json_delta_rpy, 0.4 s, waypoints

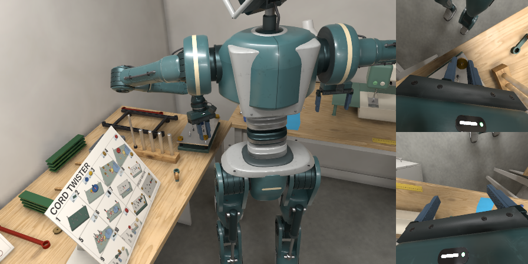R 273 -332 166, 0 0 -100, 0 100 0, 110. L 256 203 84, -21 -10 -97, -42 91 0, 24. Base. Camera -903 210 869, 84 2 -55, -3 -100 -7

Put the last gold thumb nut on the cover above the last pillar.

{"left": {"position": {"x": -0.1, "y": 0.0, "z": -1.9}, "rotation": {"roll": 0.1, "pitch": 0.2, "yaw": -0.6}, "grip": 0.19}, "base": {"forward": -0.5, "left": 0.2, "turn_left": 0.0}}
